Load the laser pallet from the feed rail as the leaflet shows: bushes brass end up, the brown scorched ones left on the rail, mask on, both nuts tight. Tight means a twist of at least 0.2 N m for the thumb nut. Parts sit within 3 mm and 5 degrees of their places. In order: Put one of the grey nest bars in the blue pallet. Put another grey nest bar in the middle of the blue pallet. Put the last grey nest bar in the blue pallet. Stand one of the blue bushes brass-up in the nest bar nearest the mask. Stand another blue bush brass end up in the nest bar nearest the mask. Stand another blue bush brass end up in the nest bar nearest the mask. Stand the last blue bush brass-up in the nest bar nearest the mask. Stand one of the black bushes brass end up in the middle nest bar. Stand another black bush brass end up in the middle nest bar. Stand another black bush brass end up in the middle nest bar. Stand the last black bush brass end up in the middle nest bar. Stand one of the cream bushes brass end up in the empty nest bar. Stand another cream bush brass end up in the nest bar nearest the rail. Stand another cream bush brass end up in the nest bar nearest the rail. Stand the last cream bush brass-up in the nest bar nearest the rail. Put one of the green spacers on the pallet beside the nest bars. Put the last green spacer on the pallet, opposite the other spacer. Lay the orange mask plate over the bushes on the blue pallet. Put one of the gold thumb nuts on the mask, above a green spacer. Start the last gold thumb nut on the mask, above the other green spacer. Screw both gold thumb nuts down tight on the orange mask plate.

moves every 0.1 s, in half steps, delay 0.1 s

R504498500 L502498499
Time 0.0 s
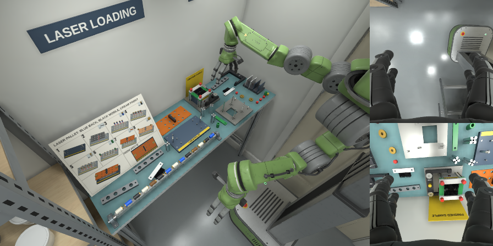C552 R558669464500600500423500436126t518426647i518574647m482574647r482426647e624622426 L542692301500600500577500564126t518574647i518426647m482426647r482574647e611653327

B503504500
B511513500
L500500500 B520525500
B528535500
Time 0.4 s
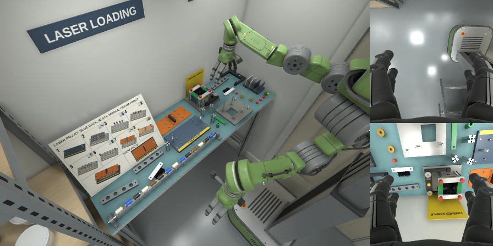C552 R555668464499600500423500436126t518426647i518574647m482574647r482426647e621622426 L539691301499600500577501564126t518574647i518426647m482426647r482574647e607653327

R483506497 B533540499
B534541499
B531538500
B525530500
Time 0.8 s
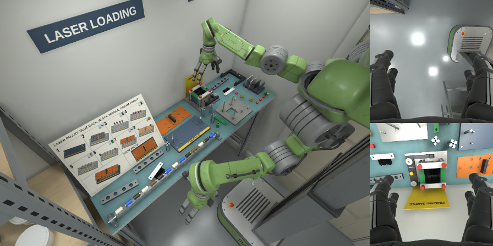C552 R530670464501600500423501437126t518426647i518574647m482574647r482426647e599622426 L513693301501600500577500564126t518574647i518426647m482426647r482574647e586653327

B515518500
hold
hold
hold
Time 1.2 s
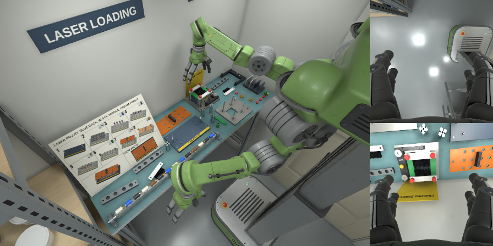C552 R522669464501600500423500437126t518426647i518574647m482574647r482426647e588622426 L506693301500600500577500564126t518574647i518426647m482426647r482574647e575653328

hold
hold
hold
hold
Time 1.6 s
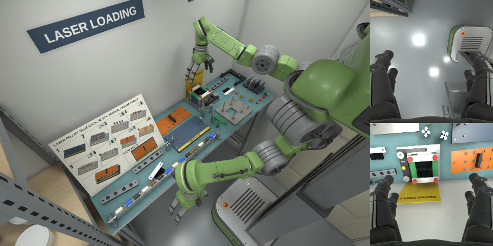C552 R523669464500600500423500437126t518426647i518574647m482574647r482426647e588622426 L507692301500600500577500564126t518574647i518426647m482426647r482574647e575653327

hold
hold
hold
hold
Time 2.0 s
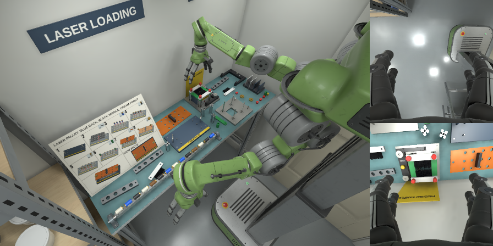C552 R523669464500600500423500437126t518426647i518574647m482574647r482426647e588622426 L506692301500600500577500564126t518574647i518426647m482426647r482574647e575653327

L500504500
R499498498e496502502 L498512501e497512499
Re496504502 L500516500e497518499
Re496506502 L504520498e497524499
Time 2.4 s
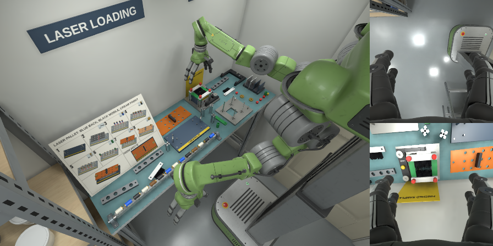C552 R522669464500600500423500437126t518426647i518574647m482574647r482426647e588622426 L506694301500600500577500564126t518574647i518426647m482426647r482574647e575654327

Re497506504 L504524498e497528499
Re496506502 L504530500e500532500
Re496504502 L503534501e500534500
Re495506504 L502534499e500532500
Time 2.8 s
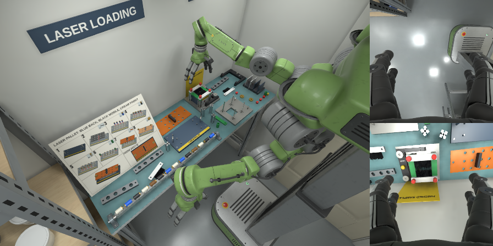C552 R523669464500600500423500437126t518426647i518574647m482574647r482426647e588624426 L506701301500600500577500564126t518574647i518426647m482426647r482574647e575660327

Re495506504 L502528499e500528500
Re497504504 L504522498e500524500
Re497502504 L504518498e500520500
Re497504504 L504516500e497518499
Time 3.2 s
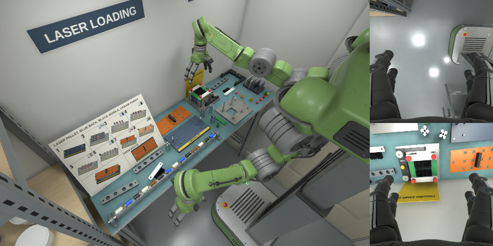C552 R522669464500600500423500437126t518426647i518574647m482574647r482426647e587625426 L506707301500600500577500564126t518574647i518426647m482426647r482574647e575667327

Re497504504 L503514501e497516499
Re497502504 L502512499e497514499
Re497500504 L502512499e497512499
Re497502504 L503508501e500510500
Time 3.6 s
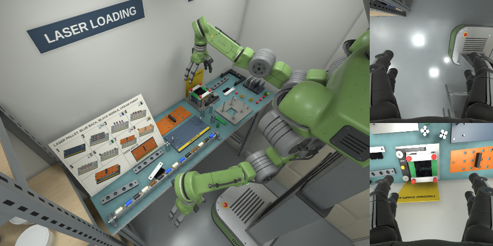C552 R522669464500600500423500437126t518426647i518574647m482574647r482426647e587626427 L506710301500600500577500564126t518574647i518426647m482426647r482574647e575670327

Re497502504 L503506501e500508500
Re499500503 L504506498e497508499
Re499500503 L504504498e497506499
Re497502504 L503502501e497504499
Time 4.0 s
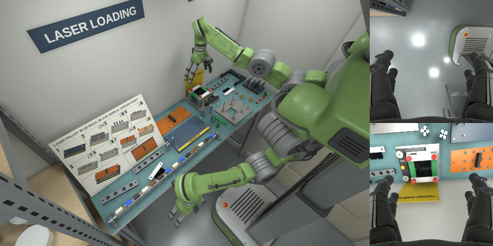C552 R522669464500600500423500437126t518426647i518574647m482574647r482426647e587626427 L506712301500600500577500564126t518574647i518426647m482426647r482574647e575672327

Re497502504 L503502501e497504499
Re499500503 L502504499e497506499
L502504499e500508500
L503506501
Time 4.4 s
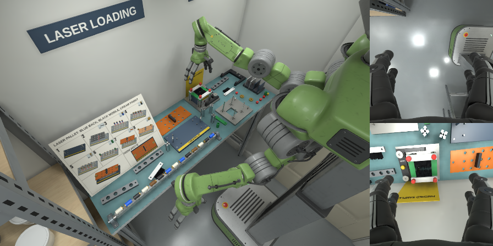C552 R522669464500600500423500437126t518426647i518574647m482574647r482426647e587627427 L506713301500600500577500564126t518574647i518426647m482426647r482574647e575673327

hold
hold
L504498498
hold
hold
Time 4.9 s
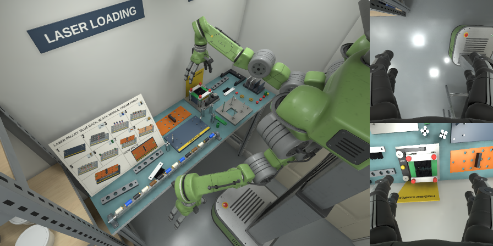C552 R522669464500600500423500437126t518426647i518574647m482574647r482426647e587627427 L506714301500600500577500564126t518574647i518426647m482426647r482574647e575674327

hold
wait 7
L489490501500504500500t500496500i500504500m500504500r500496500
L475482503499508498500t500490500i500510500m500510500r500490500
L462476509496516497500t500488500i500512500m500512500r500488500
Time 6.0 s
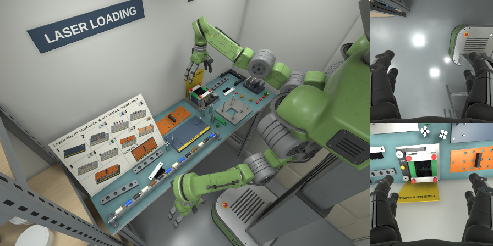C552 R523669464500600500423500437126t518426647i518574647m482574647r482426647e587627427 L504712301501600500579500562126t518571647i518429647m482429647r482571647e574674327

L453474518496526495500t500490500i500511500m500511500r500489500
L445474524496534495500t500493500i500511500m500511500r500489500
L440474527496540497500t500495500i500511500m500511500r500489500
L437476526497542499500t500495500i500511500m500511500r500489500
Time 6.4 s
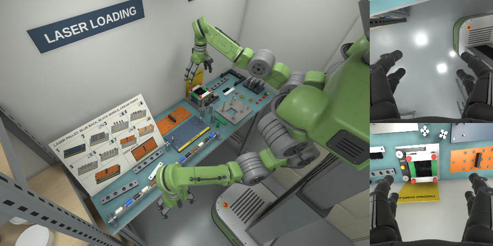C552 R522669464500600500423500437126t518426647i518574647m482574647r482426647e587627427 L493707305504600496590498544099t518558647i518443647m482443647r482557647e564668324

L434480521498544501500t500494500i500511500m500511500r500489500
L435482516499544503500t500493500i500511500m500511500r500489500
L435484512499544503500t500492500i500511500m500511500r500489500
L434488510502546504500t500491500i500512500m500512500r500488500
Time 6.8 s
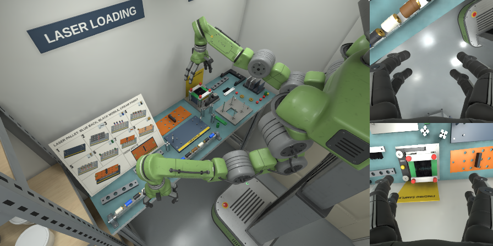C552 R522669464500600500423500437126t518426647i518574647m482574647r482426647e587627427 L478704310503600493599497512078t518551647i518457647m482457647r482543647e551664324

L433490508504546505500t500491500i500512500m500512500r500488500
L432492506504544505500t500491500i500511500m500511500r500489500
L432494506504544505500t500491500i500505500m500505500r500495500
L435498509506544504500t500488500i500504500m500504500r500496500
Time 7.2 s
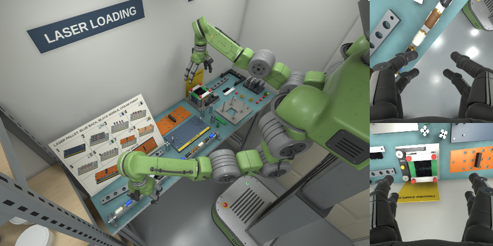C552 R522669464500600500423500437126t518426647i518574647m482574647r482426647e587627427 L462702312501600495597498477053t518540647i518470647m482470647r482530647e538660323

L435502512505546502500t500495500
L435506514504546503500t500496499i500509498m500509498r500491498
L437510517504544503500t500497500i500501500m500501500r500499500
L438516523504544503500t500496499i500503499m500503499r500497499
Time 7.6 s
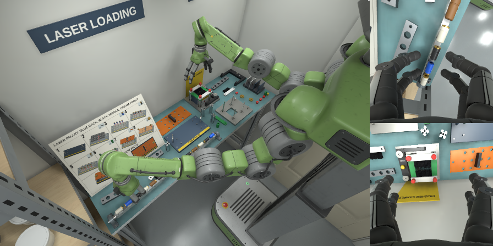C552 R522669464500600500423500437126t518426647i518574647m482574647r482426647e587627427 L447703315500600499584499446040t518531647i518475646m482475646r482525646e525656322

L440520527504544503500t500491499i500509498m500509498r500491498
L447526528501540502500t500499500i500499500m500499500r500501500
L457532525499534503500t500500501i500496501m500496501r500504501
L468534522499526503500
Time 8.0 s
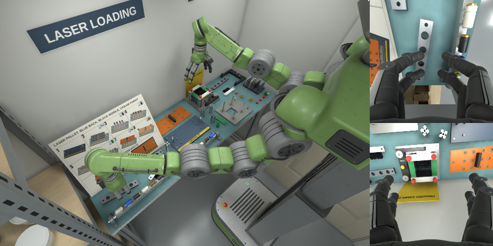C552 R522669464500600500423500437126t518426647i518574647m482574647r482426647e587627427 L434709321501600500563499422031t518526646i518478646m482478646r482522646e512653324

L479532517502518504500
L488526508502510504500
L496520502501504502500
L502510499
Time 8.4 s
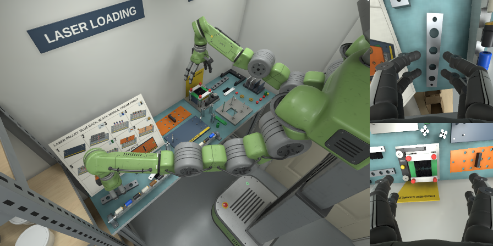C552 R522669464500600500423500437126t518426647i518574647m482574647r482426647e587627427 L429715324501600500553500415037t518527647i518474647m482474647r482526647e507652326

hold
hold
hold
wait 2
L506496499
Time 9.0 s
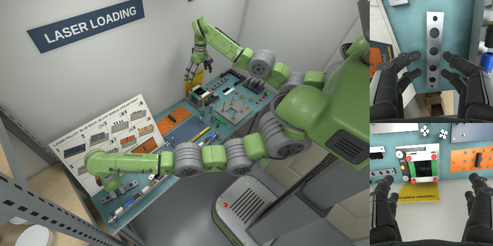C552 R522669464500600500423500437126t518426647i518574647m482574647r482426647e587627427 L430716324500600500553500415037t518527647i518474647m482474647r482526647e507653326

hold
hold
hold
L503492496
L504488494498502501500
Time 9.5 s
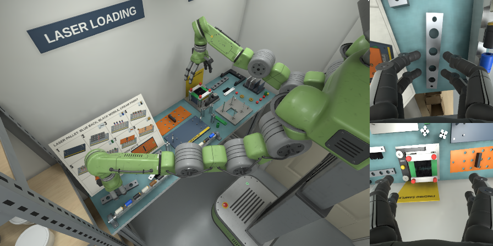C552 R522669464500600500423500437126t518426647i518574647m482574647r482426647e587627427 L430716324500600500553500415037t518527647i518474647m482474647r482526647e507653326

L504490494
hold
hold
hold
L503508501501498502500t500494500i500505500m500505500r500495500
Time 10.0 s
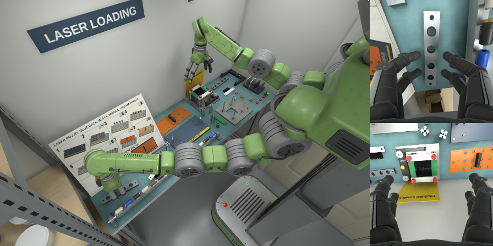C552 R522669464500600500423500437126t518426647i518574647m482574647r482426647e587627427 L430715323500600499552499415037t518527647i518474647m482474647r482526647e508653325

L503520501503498501500
L503520501t500494500i500505500m500505500r500495500
L503514501t500494500i500505500m500505500r500495500
L504508500t500494500i500505500m500505500r500495500
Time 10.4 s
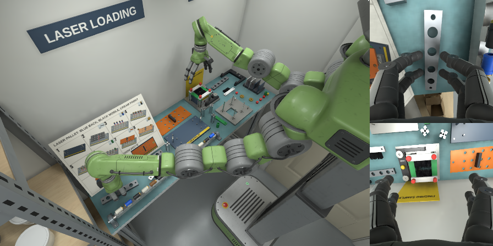C552 R522669464500600500423500437126t518426647i518574647m482574647r482426647e587627427 L430718323500600500553500415027t518521647i518478647m482478647r482522647e507654325

Lt500494500i500505500m500505500r500495500
Lt500494500i500505500m500505500r500495500
L503500501t500494499i500505500m500505500r500495500
Lt500493499i500505500m500505500r500495500
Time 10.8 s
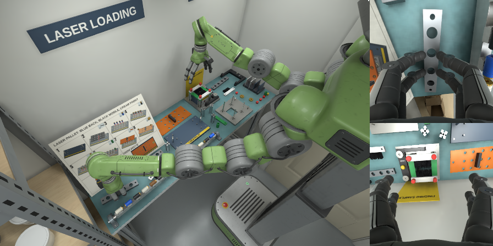C552 R522669464500600500423500437126t518426647i518574647m482574647r482426647e587627427 L430720323500600501553501415016t518515647i518483647m482483647r482517647e508655325

Lt500494500i500505500m500505500r500495500
Lt500495498i500506498m500506498r500494498
Lt500491495i500514494m500514494r500487494
L504502500t500486492i500521490m500521490r500480490
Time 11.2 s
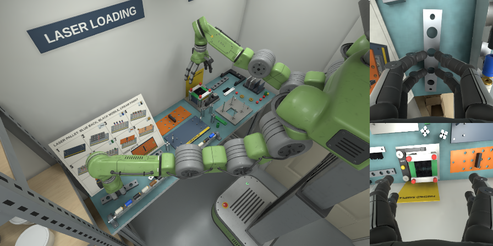C552 R523669464500600500423500437126t518426647i518574647m482574647r482426647e587627427 L430719323500600500553501415011t518512648i518485648m482485648r482515648e507655325

L504496500t500485493i500521490m500521490r500479490
L504484500
L508464503498498501500
L512446507497496504500
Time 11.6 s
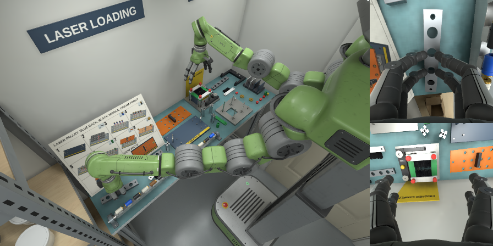C552 R522669464500600500423500437126t518426647i518574647m482574647r482426647e587627427 L430718324500600500553500415011t518512647i518485647m482485647r482515647e508655325

L528434522497490508500
L548426539495480513500
L570432562492472520500
L585444579488468521500
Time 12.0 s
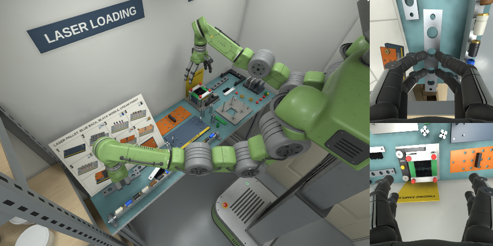C552 R522669464501600500423500437126t518426647i518574647m482574647r482426647e587627427 L437703330491600497562503422011t518512647i518485647m482485647r482515647e516656328

L593458591488466517500
L593470595491466513500
L592480598493472508500
L593486599496476502500
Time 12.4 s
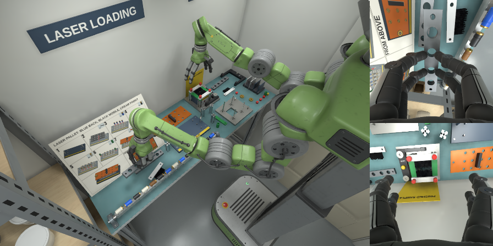C552 R523669464500600500423500437126t518426647i518574647m482574647r482426647e587627427 L456695349479597485579507439011t518512647i518485647m482485647r482515647e536664337

L593494599503482496500
L593500599507488492500
L594506597510496488500
L596514593514502487500
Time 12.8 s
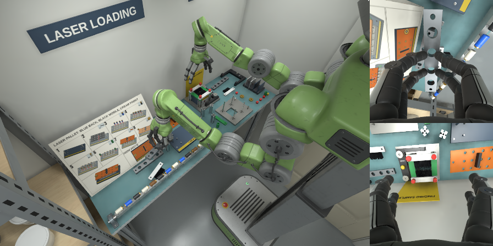C552 R522669464500600500423500437126t518426647i518574647m482574647r482426647e587627427 L476695371483597485585507448011t518512647i518485647m482485647r482515647e547664343

L598522588515510484500
Re499502503 L597530582513518485500e533504504
L594536570511524486500
L585540556509526487500
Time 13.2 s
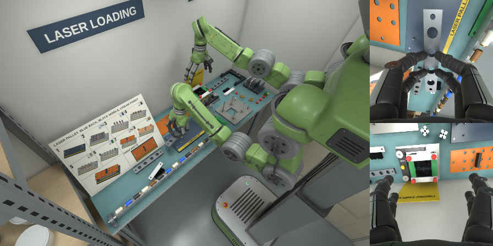C552 R522669464500600500423500437126t518426647i518574647m482574647r482426647e587627427 L497700390492600495580503440011t518512647i518485647m482485647r482515647e554665344

L572540543506524488500
L558538532503522492500
L538530519504516494500
L520522510503510496500
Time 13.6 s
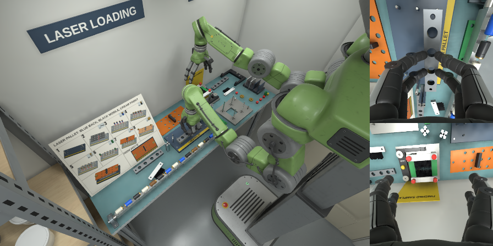C552 R522669464500600500423500437126t518426647i518574647m482574647r482426647e587627427 L511709399499600499569500428011t518512647i518485647m482485647r482515647e560671344

L511510504
hold
hold
L502498499
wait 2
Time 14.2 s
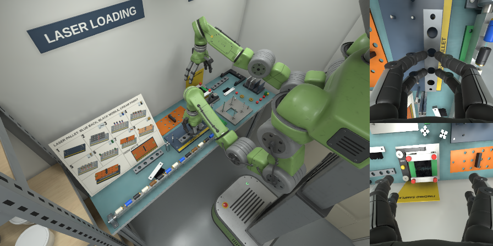C552 R522669464500600500423500437126t518426647i518574647m482574647r482426647e587627427 L513712400500600500567500426011t518512647i518485647m482485647r482515647e560673344

L503498496501500502500
L503502496
L502506499
L502510499
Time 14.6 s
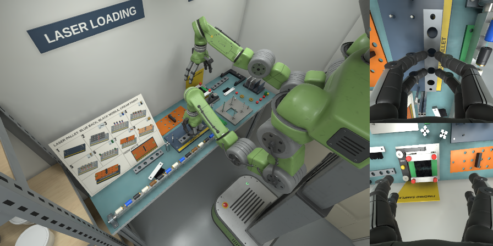C552 R522669464500600500423500437126t518426647i518574647m482574647r482426647e587627427 L513712400499600500567501426011t518512647i518485647m482485647r482515647e561674343

L502512499
L502514499
L502510499
L504506498
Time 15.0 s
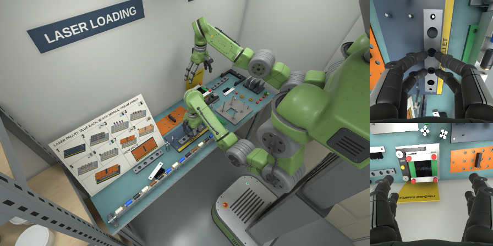C552 R522669464500600500423500437126t518426647i518574647m482574647r482426647e587627427 L512716400499600500567501426011t518512647i518485647m482485647r482515647e561676343

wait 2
L503500501t500488494i500518491m500518491r500482491
L503498501t500498497i500506496m500506496r500493496
Lt500510499i500493499m500493499r500507499
L502494499t500514500i500488500m500488500r500511500
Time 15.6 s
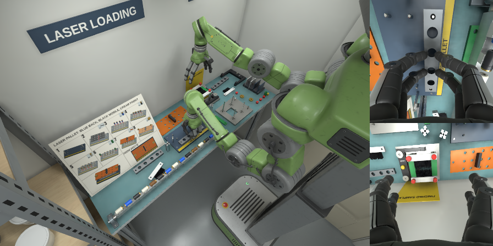C552 R522669464500600500423500437126t518426647i518574647m482574647r482426647e587627427 L513716400499600500567501426012t518513646i518485646m482485646r482516647e561676343

L502486499t500514501i500486501m500486501r500513501
L504480498t500507500i500492500m500492500r500508500
L498468496t500502500i500497500m500497500r500503500
L490456494503500496500
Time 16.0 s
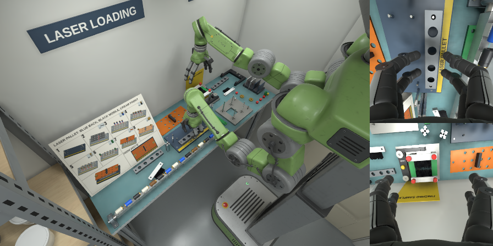C552 R522669464500600500423500437126t518426647i518574647m482574647r482426647e587627427 L513713400499600500567501426038t518527646i518473646m482473647r482527647e561675343

L467450483507500492500
L441450471512500488500
L415464457513498485500
L398482445509496487500
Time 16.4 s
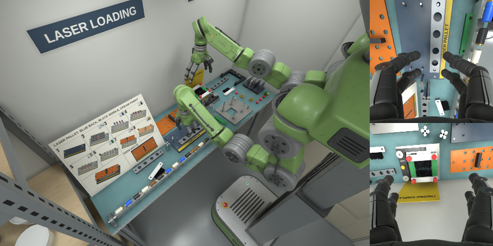C552 R523669464500600500423500437126t518426647i518574647m482574647r482426647e587627427 L503702395506600507567501426038t518527646i518473646m482473647r482527647e556668344

L392496439504494494500
L396502437497492504500
L404510431490492512500
L412518429486494516500
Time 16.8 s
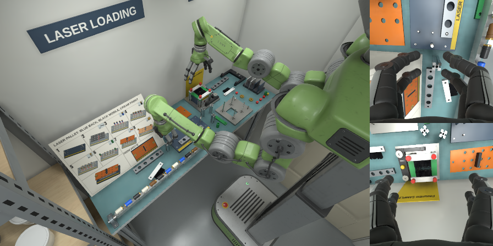C552 R522669464500600500423500437126t518426647i518574647m482574647r482426647e587627427 L479702382510599509571499429038t518527646i518473646m482473647r482527647e541663344

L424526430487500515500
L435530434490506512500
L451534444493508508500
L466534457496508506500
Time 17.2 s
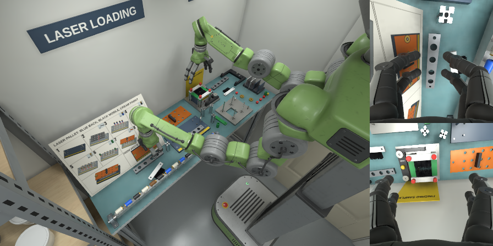C552 R522669464500600500423500437126t518426647i518574647m482574647r482426647e587627427 L462708366503600501570499428038t518527646i518473646m482473647r482527647e532665342

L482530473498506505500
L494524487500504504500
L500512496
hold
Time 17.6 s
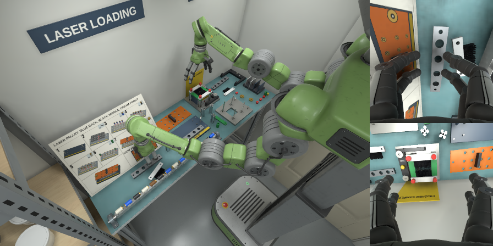C552 R522669464500600500423500437126t518426647i518574647m482574647r482426647e587627427 L458715361500600500567500426038t518527646i518473646m482473647r482527647e531668340

hold
hold
L505494482500506500500t500503500i500497500m500497500r500503500
L507490468500514500500t500509500i500491500m500491500r500509500
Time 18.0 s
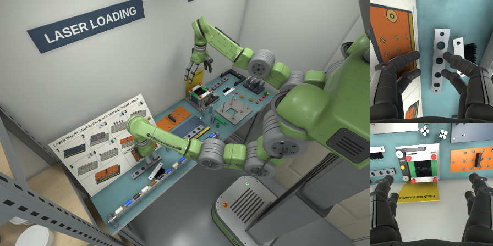C552 R522669464500600500423500437126t518426647i518574647m482574647r482426647e587627427 L458715361500600500566500425038t518527646i518473646m482473647r482527647e531669340

L509490469500530500500t500514500i500486500m500486500r500514500
L507490477500544500500t500517500i500483500m500483500r500517500
L505492487498554501500t500517500i500482500m500482500r500518500
L505494491497560499500t500513500i500486500m500486500r500514500
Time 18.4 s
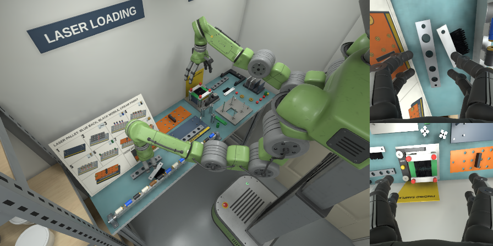C552 R522669464500600500423500437126t518426647i518574647m482574647r482426647e587627427 L459713355500600500545500410070t518544647i518458647m482458647r482543647e532668337

L504496494497564499500
L504494494498564501500
L503492492498564501500
L503492492500564500500
